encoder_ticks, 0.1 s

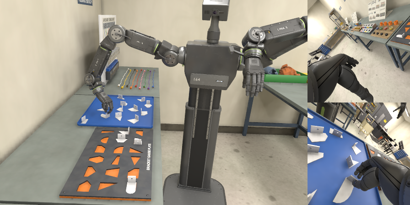R joints -12 115 -72 90 16 58 18, 166 -552 44, 0 0 -100, 38 93 0, 11, tips 12 28 104, 20 52 105, 5 51 105, -9 34 56, -18 33 50. L joints 141 40 -120 125 87 -67 82, 459 116 324, 0 0 -100, -100 0 0, 81, tips 13 10 103, 18 -89 104, 3 -90 105, -11 -90 102, -24 -88 86. Torso joints 760. Base. Camera 1340 -87 571, -92 -15 -35, -18 98 4
1912,3361,1229,3069,2233,2713,2258,11,12,28,104,20,52,105,5,51,105,-9,34,56,-18,33,50,3655,2508,677,3468,3039,1290,2984,81,13,10,103,18,-89,104,3,-90,105,-11,-90,102,-24,-88,86,760,0,0,2048

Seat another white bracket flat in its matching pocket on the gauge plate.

1907,3337,1237,3057,2227,2701,2258,3,12,32,104,20,48,105,5,45,105,-9,34,56,-18,33,50,3655,2508,677,3468,3039,1290,2984,81,13,10,103,18,-89,104,3,-90,105,-11,-90,102,-24,-88,86,760,0,0,2048
